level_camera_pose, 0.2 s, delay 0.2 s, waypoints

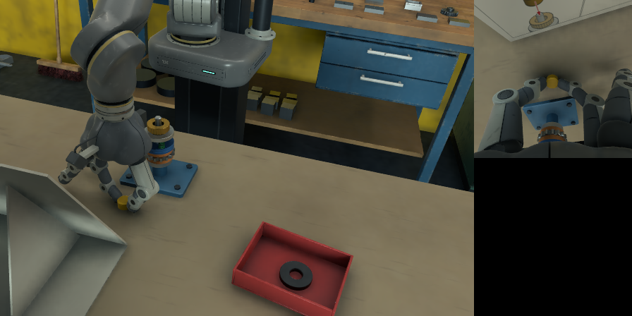R -163 542 603, 0 100 0, -85 0 52, 18, tips 0 -23 175, 30 117 163, 0 18 176, -30 120 161. Camera 565, 5 59 81, 100 -8 0
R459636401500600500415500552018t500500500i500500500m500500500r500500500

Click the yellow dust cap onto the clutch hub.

R459635401500600500415500553003t500529487i500492506m500462479r500488509
